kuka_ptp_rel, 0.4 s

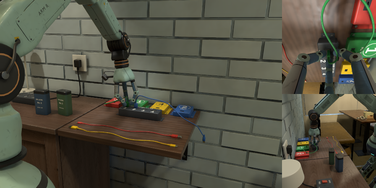R joints 9 36 86 -10 48 36, 534 -131 855, -2 -16 -99, 79 -61 9, 18, tips 0 -16 147, 18 10 147, -13 8 146. Torso joints 229. Base. Camera -418 -411 1159, 94 22 -26, 23 -97 1

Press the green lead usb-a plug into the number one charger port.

GRIP(14.6)
SET_thumb({thumb_x 0.0, thumb_y -0.1, thumb_z 0.6})
SET_index({index_x -0.5, index_y -0.3, index_z 0.0})
SET_middle({middle_x -0.6, middle_y -0.3, middle_z -0.2})
